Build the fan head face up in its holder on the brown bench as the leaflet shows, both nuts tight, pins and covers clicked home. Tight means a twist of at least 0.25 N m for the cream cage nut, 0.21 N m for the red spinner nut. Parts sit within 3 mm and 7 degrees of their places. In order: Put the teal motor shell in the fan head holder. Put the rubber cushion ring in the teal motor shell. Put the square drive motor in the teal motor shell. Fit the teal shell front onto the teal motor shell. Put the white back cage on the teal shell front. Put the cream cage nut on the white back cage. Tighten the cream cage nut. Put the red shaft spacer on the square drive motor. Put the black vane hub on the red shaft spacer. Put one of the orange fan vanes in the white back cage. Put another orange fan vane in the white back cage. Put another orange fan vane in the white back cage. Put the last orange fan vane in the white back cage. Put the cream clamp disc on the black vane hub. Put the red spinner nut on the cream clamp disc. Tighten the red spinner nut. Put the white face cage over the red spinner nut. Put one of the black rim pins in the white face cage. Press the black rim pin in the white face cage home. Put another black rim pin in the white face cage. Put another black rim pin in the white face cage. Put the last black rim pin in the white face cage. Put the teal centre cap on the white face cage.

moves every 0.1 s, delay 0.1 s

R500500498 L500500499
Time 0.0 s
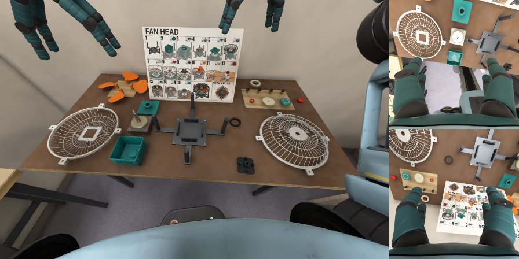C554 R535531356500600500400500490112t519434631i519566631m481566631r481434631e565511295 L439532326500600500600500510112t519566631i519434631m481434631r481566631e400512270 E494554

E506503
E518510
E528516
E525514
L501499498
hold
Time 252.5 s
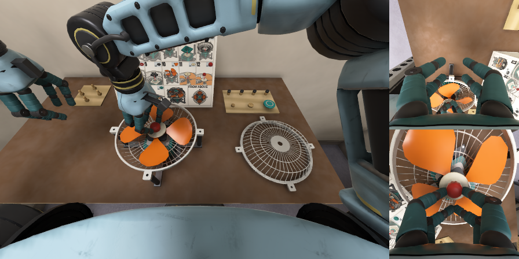C557 R466580306500600499445499416022t518482630i519520631m481504626r481495625e538507285 L412564307500600500497500600030t518523631i519477631m481477631r481523631e373542250 E500557

R510499505501567500500t501523490i500463479m500479486r500522486
R508499503501548500500t500508497i500486495m500492496r500508496
R505498500500521500500t500499500i500501500m500501500r500499500
R499499498500485500500t500497500i500503500m500503500r500497500
R495499495500456500500t500495500i500505500m500505500r500496500
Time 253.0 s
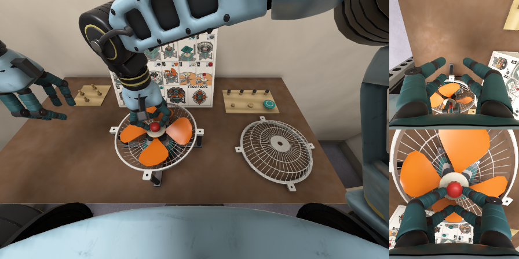C557 R469579308500600500404499472026t518480630i519522631m481506626r481493626e537502280 L412564307500600500497500600030t518523631i519477631m481477631r481523631e373542250 E500557

R493499493500438500500t500491501i500507500m500515503r500486503
R493499491500431500500t500492501m500516504r500484504
R495499490500430500500t500497501i500503500m500515504r500485504
R497500489500430500500m500510502r500490502
R499500488500430500500i500499500m500506501
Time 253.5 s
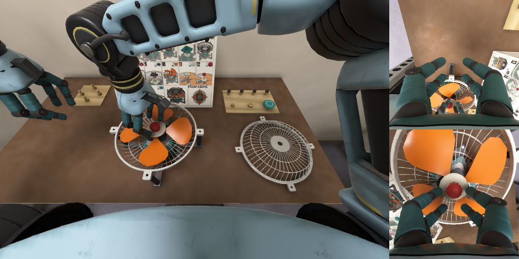C557 R466579306500600499453499412041t518471631i519528631m481521630r481479630e538508285 L412564307500600500497500600030t518523631i519477631m481477631r481523631e373542250 E500557

R501500487500429500500r500497501e505511511
R504500488500429501500
R506499489500430501500
R508500491500430500500
R509499492500430500500
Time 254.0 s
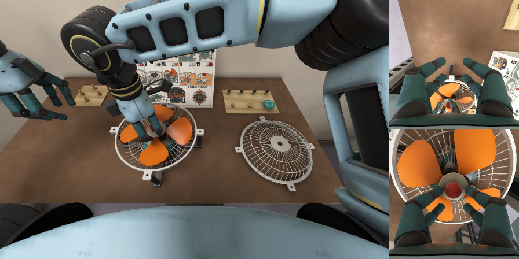C557 R466579301500600500561500421039t518472631i519528631m481527631r481473631e541513291 L412564307500600500497500600030t518523631i519477631m481477631r481523631e373542250 E500557

R511500494500430500500
R512500495500430500500
R512500498500430500500
R512499500500430500500e511514509
R511499503500430500500e510513508
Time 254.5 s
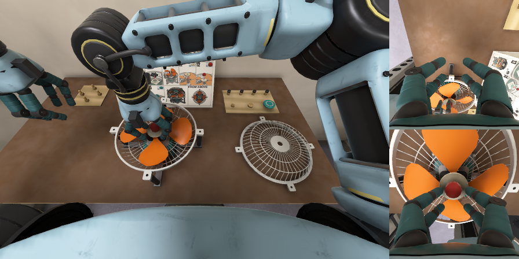C557 R470579299500600500599500512039t518472631i519527631m481527631r481473631e546519296 L412564307500600500497500600030t518523631i519477631m481477631r481523631e373542250 E500557

R510499505500430500500
R509500507500430500500
R508500508500429500500
R506500509500429500500
R503500510500429500500
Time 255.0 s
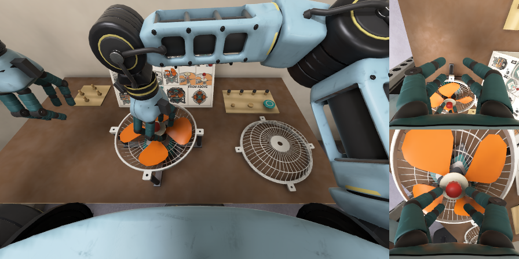C557 R474579301500600500549500587039t518472631i519527631m481527631r481473631e550526300 L412564307500600500497500600030t518523631i519477631m481477631r481523631e373542250 E500557

R501500510500430500500
R498500510500430500500
R496500509500430500500e493510502
R495500508501433500500t501506500i500494500m500495501r500506500
R496500505501453500500t501512500i500488500m500489501r500512500
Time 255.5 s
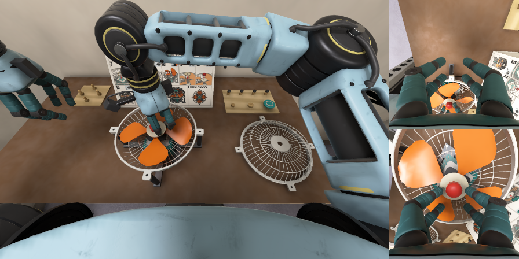C557 R473579306500600500441500581039t518473631i519527631m481527631r481473631e550532302 L412564307500600500497500600030t518523631i519477631m481477631r481523631e372542250 E500557

R498500502500475500500m500489500
R500500499500492500500t500509497i500486496m500486496r500514496
Rt500520490i500469484m500472485r500528485
Rt499529483i500456470m500463473r500538473
Rt500527486i500459474m500473481r500528481
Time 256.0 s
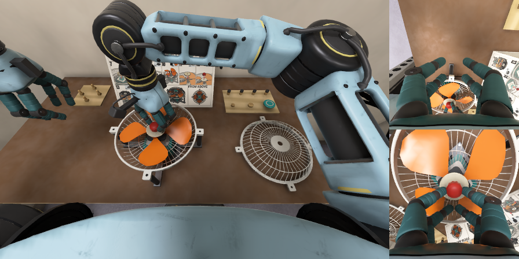C557 R472579307500600500419500558023t519481630i519520631m481506626r481495626e548533302 L412564307500600500497500600030t518523631i519477631m481477631r481523631e373542250 E500557

Rt500530485i500457472m500474482r500526482
R502499499500504500500t500531484i500454468m500472480r500528479
R504499496500523500500
R506499493500545500500
R507499491500562500500i500455469m500473480r500527480
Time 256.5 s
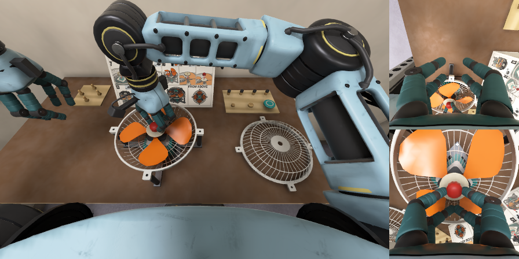C557 R473579307500600500427500569022t518481630i519519631m481505626r481495626e549533302 L412564307500600500497500600030t518523631i519477631m481477631r481523631e373542250 E500557

R506499489500569500500
R504499488500570500500t500530485i500456470
R502499488500571500500e500485495
R499499488500571500500t500529485m500474481r500526481e498484494
R497499489500571500500e496483493
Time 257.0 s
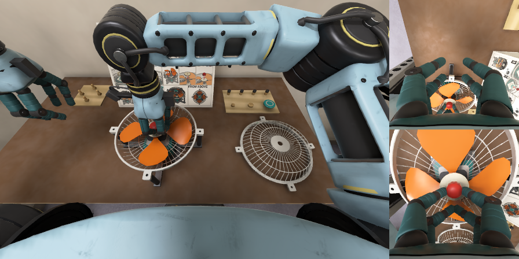C557 R474580303500600501519499598022t518481630i519519631m481505626r481495626e551529301 L412564307500600500497500600030t518523631i519477631m481477631r481523631e373542250 E500557

R495499490500570501500e493484493
R493499491500570501500e492485492
R492499493500570501500e490485491
R491499495500571500500e488485490
R491499498500571500500e488485490
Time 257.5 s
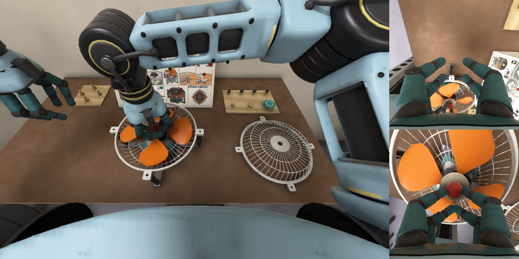C557 R471580299500600500594500534022t518481630i519519631m481505626r481495626e548522298 L412564307500600500497500600030t518523631i519477631m481477631r481523631e373542250 E500557

R490499500500571500500e487486489
R491500502500570501500e488486489
R492499504500570501500
R493499506501570501500
R494499508501571500500
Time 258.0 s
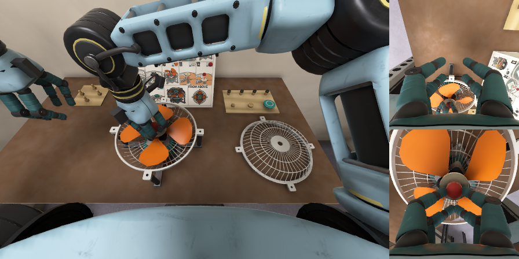C557 R467580300500600499583499444022t518481630i519519631m481505626r481495626e543515293 L412564307500600500497500600030t518523631i519477631m481477631r481523631e373542250 E500557

R496500509500571500500
R498500510500571500500
R501499510500570500500
R503499510501570500500
R505499509501570500500
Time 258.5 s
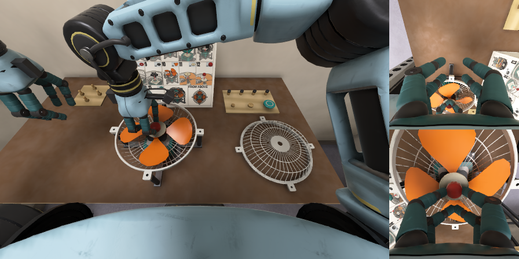C557 R465580304500600499484499401022t518481630i519519631m481505626r481495626e539511288 L412564307500600500497500600030t518523631i519477631m481477631r481523631e373542250 E500557

R507499508501571500500e494485484
R509499507500571500500e495484483
R510499505500567500500t501522491i499464480m500479487r500521487
R508499503500547500500t500508497i500487495m500493496r500507496
R505498500501521500500t500499500i500501500m500501500r500499500
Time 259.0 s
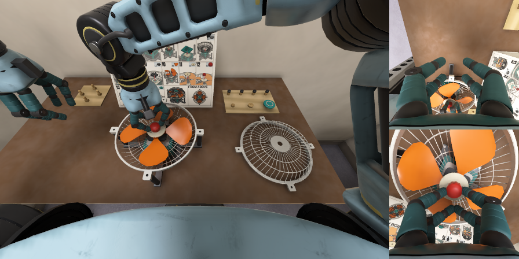C557 R468580308500600499407499462022t518481630i519520631m481505626r481495626e537504282 L412564307500600500497500600030t518523631i519477631m481477631r481523631e373542250 E500557

R499498498501485500500t500497500i500503500m500503500r500497500
R495498495500456500500t500495500i500505500m500505500r500496500
R493499493500437500500t500491501i500507500m500514503r500486503
R493500492500431500500t500491501m500516504r500484504
R495500490500430500500t501497501i500503500m500515504r500485504
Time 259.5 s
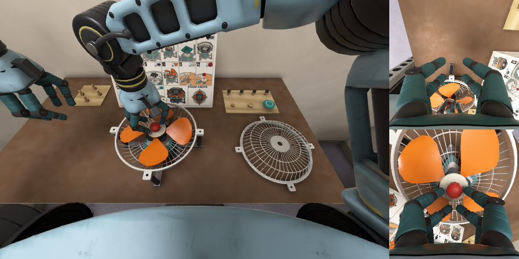C557 R467580307500600500429500430037t518473631i519526631m481514628r481487628e538506283 L412564307500600500497500600030t518523631i519477631m481477631r481523631e373542250 E500557

R497500489500430500500r500490502
R499499488500430500500m500506501r500494501
R501500487500430500500i500499500
R504499488500430501500
R506499489500430501500
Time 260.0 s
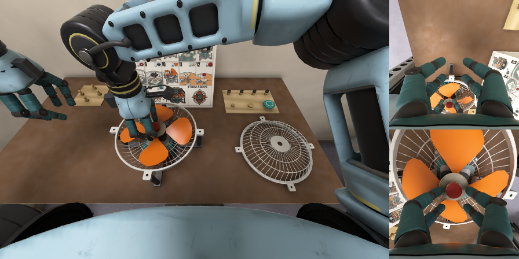C557 R465580303500600500524500403040t519472631i519528631m481527631r481474631e540512289 L412564307500600500497500600030t518523631i519477631m481477631r481523631e373542250 E500557

R508499490500429501500e510511510
R509500492500429500500
R511500494500430500500
R512500496500430500500
R512500498500430500500
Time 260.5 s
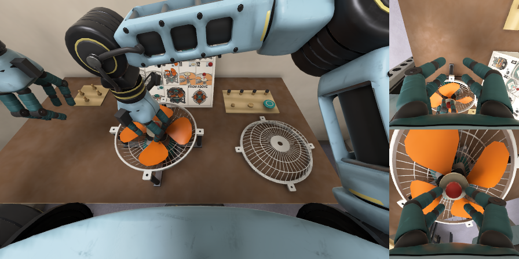C557 R469579299500600500596500471039t519472631i519527631m481527631r481473631e544517294 L412564307500600500497500600030t518523631i519477631m481477631r481523631e373542250 E500557

R512500500500430500500
R511500502500430500500
R510499505500430500500
R509499507500430500500e507514507
R508500508500430500500e505513506
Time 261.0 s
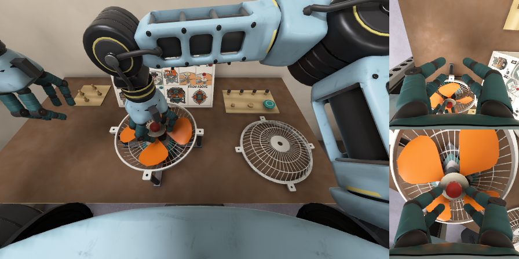C557 R473579300500600500573500568039t519472631i519527631m481527631r481473631e549524299 L412564307500600500497500600030t518523631i519477631m481477631r481523631e373542250 E500557

R506500509500430500500
R504500510500429500500
R501499510501429500500
R498500510500429500500
R496500509500430500500
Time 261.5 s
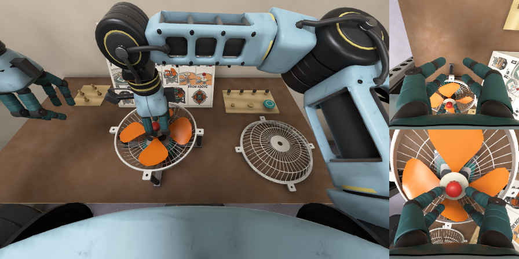C557 R474579305500600500479500598039t519472631i519527631m481527631r481473631e551530301 L412564307500600500497500600030t518523631i519477631m481477631r481523631e373542250 E500557

R495500508500434500500t500507500i500493500m500495501r500505501
R496500505500453500500t500513500i500488500m500489501r500511501
R498500502501475500500m500488500r500511500
Rt500509497i500486496m500487496r500513496
Rt500520490i500469484m500473485r500527485
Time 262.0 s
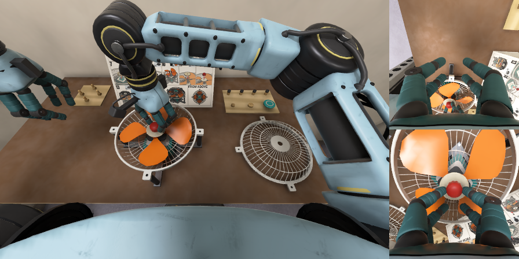C557 R473579308500600500420500560025t519480632i519521632m481519632r481481632e548534302 L412564307500600500497500600030t518523631i519477631m481477631r481523631e373542250 E500557

R501501499t500528484i500457472m500465476r500535476
Rt500525487i500461476m500475483r500525483
Rt499528486i500459474m500477485r500523485
R501499498500504500500t499530484i500456470m500474482r500526482
R503499496500523500500t499531484i500455469m500473481r500527481
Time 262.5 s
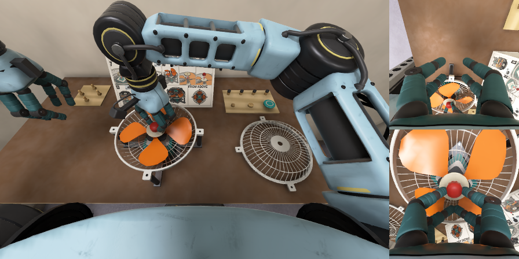C557 R473580308500600500419500559022t519481630i519520631m481505625r481495625e548534302 L412564307500600500497500600030t518523631i519477631m481477631r481523631e373542250 E500557

R506500493500545500500e506491498
R507500491500562501500
R506499489500568501500t501530485i500456471m500474482r500526482
R504499488499570500500
R502499488499570500500t501529486i500457472m500475483r500525483
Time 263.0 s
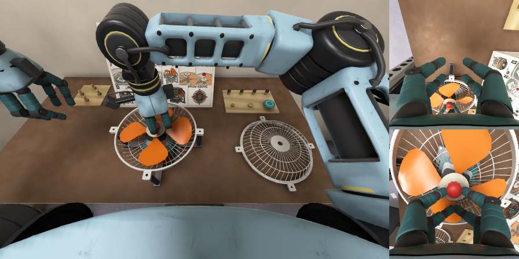C557 R474580305500600501478499597022t518481630i519519631m481505626r481495626e551531302 L412564307500600500497500600030t518523631i519477631m481477631r481523631e372542250 E500557

R499500488499571500500
R497500489500571500500t500528486i500458473m500476483r500524483e495484494
R495500490500571500500t500528487i500459474m500477484r500523484e493484493
R493499492500571500500e491482491
R492499494500570500500
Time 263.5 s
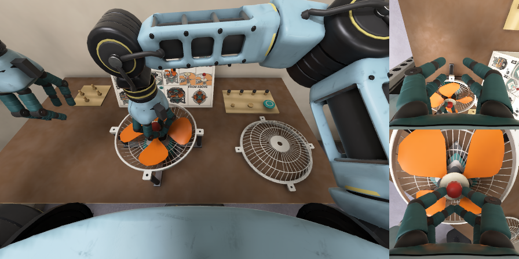C557 R473580301500600500565500576022t518481630i519519631m481505626r481495626e550525299 L412564307500600500497500600030t518523631i519477631m481477631r481523631e373542250 E500557

R491500495500570500500
R490500497500570500500t500527487i499460475m500478485r500522485
R490500500500571501500
R491500502500571500500
R492500505501571500500
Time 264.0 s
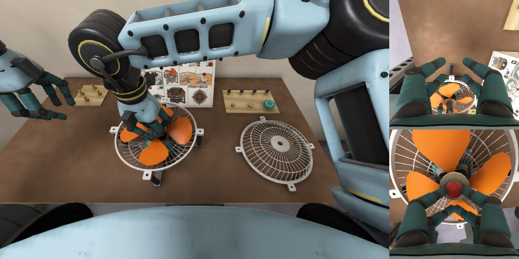C557 R469580299500600500596500472022t518481630i519519631m481505626r481495626e545519296 L412564307500600500497500600030t518523631i519477631m481477631r481523631e373542250 E500557

R493500506500571500500
R494500508501570500500e489485487
R497499509500570501500
R499500510501570500500
R501500510501571500500
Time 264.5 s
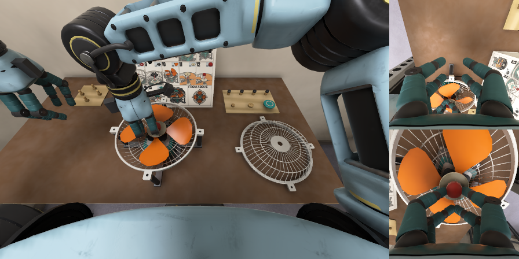C557 R466580302500600500535499406022t518481630i519519631m481505626r481495626e540513291 L412564307500600500497500600030t518523631i519477631m481477631r481523631e373542250 E500557

R503500510500571500500
R506500510500571500500
R508500509500570500500
R509500507501570500500
R510499505501566500500t501520492i499468484m500483490r500517490
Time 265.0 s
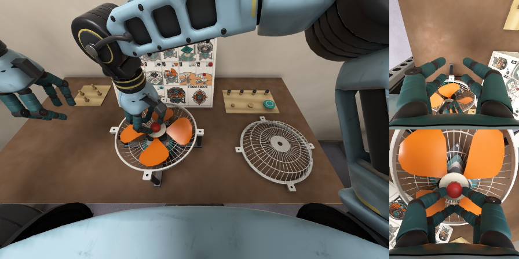C557 R467580307500600499429499429022t518481630i519520631m481505626r481495626e538508286 L412564307500600500497500600030t518523631i519477631m481477631r481523631e373542250 E500557

R508499503501547500500t500507498i500488496m500494497r500506497
R505498500500521500500t500499500i500501500m500501500r500499500
R499499497500485500500t500497500i500503500m500503500r500497500
R495499495500457500500t500495500i500504500m500505500r500495500e499509508
R493499493500438500500t500491500i500507500m500514503r500485503
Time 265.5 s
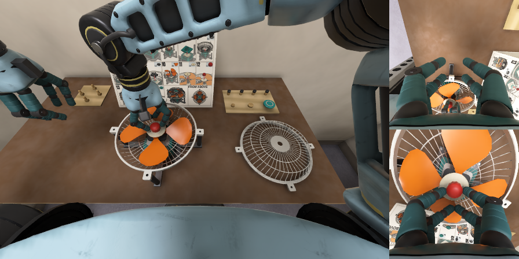C557 R468580308500600500405500468027t518479631i519522632m481507627r481493627e538504282 L412564307500600500497500600030t518523631i519477631m481477631r481523631e373542250 E500557

R493499492500431500500i500507499m500516503r500484503
R495499490500429500500t500497500i500503499m500514503r500485503
R496500489500430500500m500509502r500491502
R499500488500430501500i500499500m500506501r500494501
R501500487500430501500m500504501r500497501
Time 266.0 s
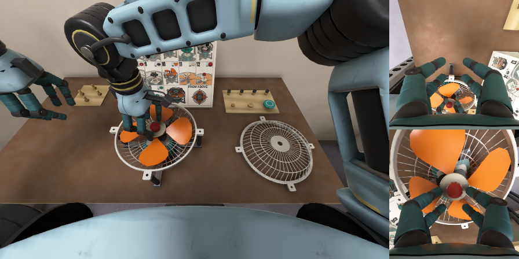C557 R465580305501600500483500401040t518472631i519528631m481525630r481475630e539510288 L412564307500600500497500600030t518523631i519477631m481477631r481523631e373542250 E500557

R504500488500430501500r500498501
R506499489500430500500
R508500490500430500500e508511510
R509499491500430500500
R511499494500430500500
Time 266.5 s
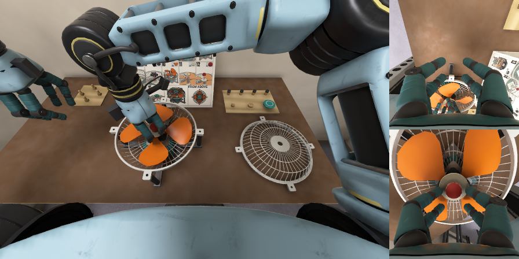C557 R467580301500600500569500428040t518472631i519528631m481527631r481473631e542516293 L412564307500600500497500600030t518523631i519477631m481477631r481523631e373542250 E500557

R512500496500430500500
R512500499500430500500
R512500500500429500500
R512500503500429500500
R511500505500430500500
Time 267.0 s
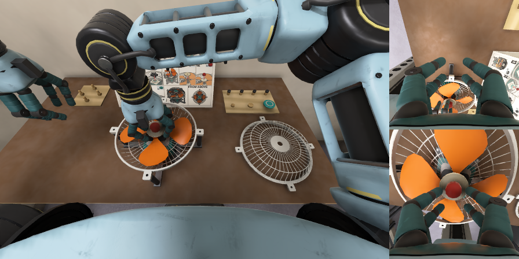C557 R471580299500600500597500523040t518472631i519528631m481527631r481473631e547522297 L412564307500600500497500600030t518523631i519477631m481477631r481523631e373542250 E500557

R509499507500430500500e507514507
R507499508500430500500e505513506
R505499509500430500500e503513505
R503500510500430500500e501514505
R501500510500429500500
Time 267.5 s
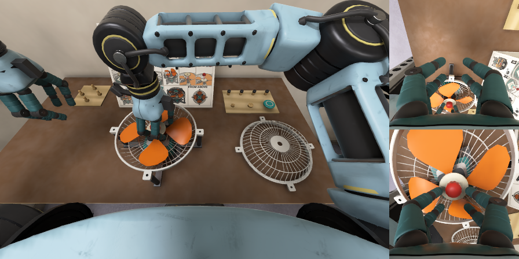C557 R474580303500600500520500598040t518472631i519528631m481527631r481473631e551528301 L412564307500600500497500600030t518523631i519477631m481477631r481523631e373542250 E500557

R499500510500429500500
R496500509500429500500
R495500507500434500500t500505500i500494500m500495500r500506500
R496500505501453500500t500511500i500488500m500489500r500512500
R498501501501475500500t500511500i500488500m500489500
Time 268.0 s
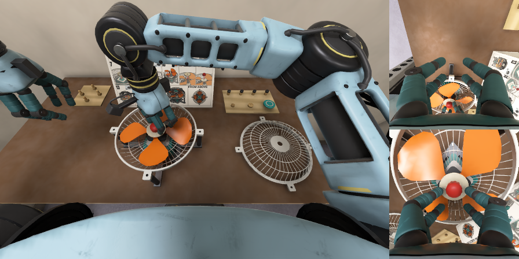C557 R473580307500600500434500575038t518473631i519527631m481527631r481473631e549534302 L412564307500600500497500600030t518523631i519477631m481477631r481523631e373542250 E500557

Rt500503499i500494498m500494498r500507498
R501500499t500514494i500476489m500478490r500522489
Rt500526486i500460475m500464477r500536476
Rt500531483i500454468m500462472r500538471
Ri500455468m500472478r500528478
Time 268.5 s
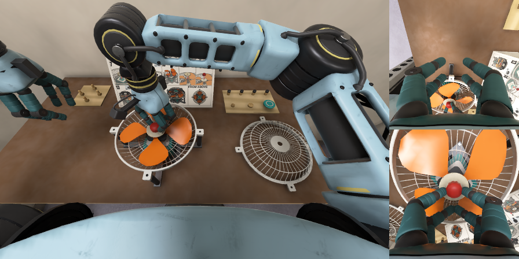C557 R473580307500600500419500558023t518481630i519520630m481506625r481496625e548535302 L412564307500600500497500600030t518523631i519477631m481477631r481523631e373542250 E500557

R502499498500504500500t500532483i500453466m500470477r500530477
R504499496500523500500
R506499494500545500500
R507499491500562501500
R506499489500569501500e506487497
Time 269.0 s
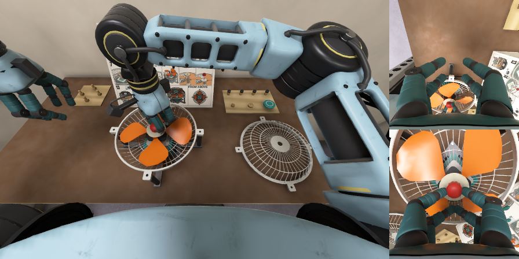C557 R474580306500600501441500581022t518481629i519519630m481505625r481496625e549534302 L412564307500600500497500600030t518523631i519477631m481477631r481523631e373542250 E500557

R504499488499570501500e503486496
R501499488499571500500
R499499488499571500500
R497499489500571500500
R495499490500570500500
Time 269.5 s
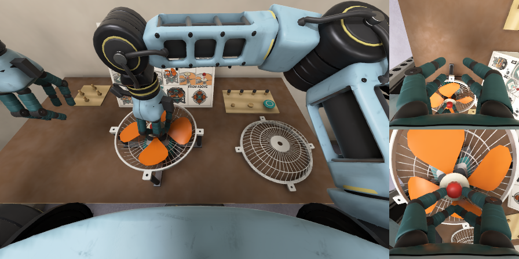C557 R474580302500600500539500592022t518481629i519519630m481505625r481496625e551528301 L412564307500600500497500600030t518523631i519477631m481477631r481523631e373542250 E500557

R493499491500570500500
R492499493500571500500e490484491
R491499495500571500500e489483490
R490499498500571500500e488484490
R490500500500570501500e488485490
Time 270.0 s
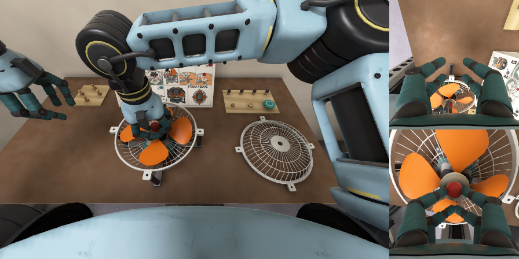C557 R470580299501600500599499513022t518481629i519519630m481505625r481496625e547522297 L412564307500600500497500600030t518523631i519477631m481477631r481523631e373542250 E500557

R491500502501570500500
R492499504501570500500
R493499506501571500500
R494499508500571501500
R497499509500571501500
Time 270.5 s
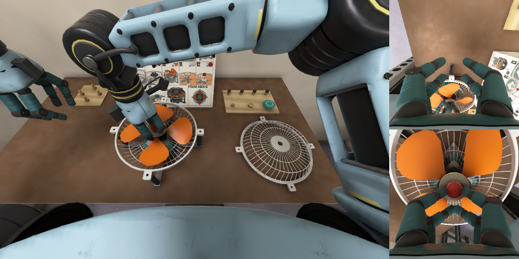C557 R466580301501600500562499421022t518481629i519519630m481505625r481496625e542516293 L412564307500600500497500600030t518523631i519477631m481477631r481523631e373542250 E500557

R499500510500570500500
R501500510501570500500
R503499510501570500500
R505499509501571500500
R507499509500571500500e495485485
